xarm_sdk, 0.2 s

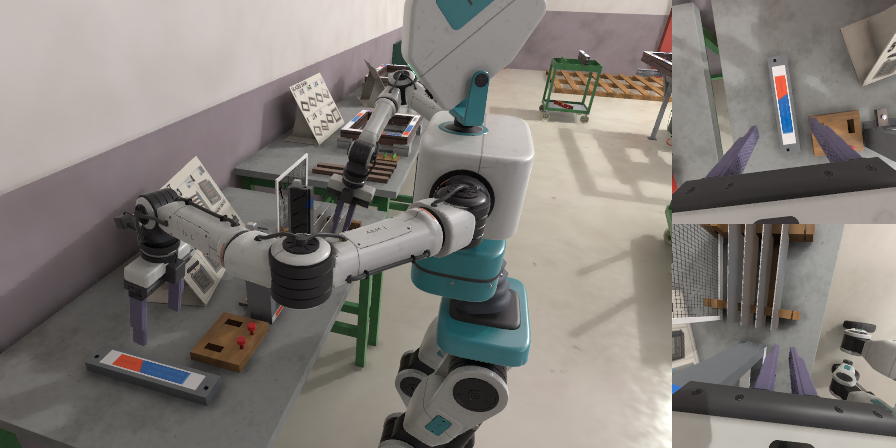R 384 -174 110, 22 0 -98, -98 1 -22, 19. L 580 399 174, 20 0 -98, 0 -100 0, 95. Base. Camera 47 966 772, 26 -84 -47, -95 -30 2
right.set_servo_cartesian([383.6, -174.3, 110.0, -167.5, 0.4, -90.7])
right.set_gripper_position(127)
left.set_servo_cartesian([580.4, 399.1, 173.7, -179.8, -11.5, -0.2])
left.set_gripper_position(630)
base.move(0.0, 0.0, 0.0)

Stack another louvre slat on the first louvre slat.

right.set_servo_cartesian([389.6, -216.9, 108.9, -173.4, -0.1, -90.5])
left.set_servo_cartesian([580.6, 399.5, 173.6, -179.8, -11.4, -0.2])
base.move(0.1, 0.0, 0.0)
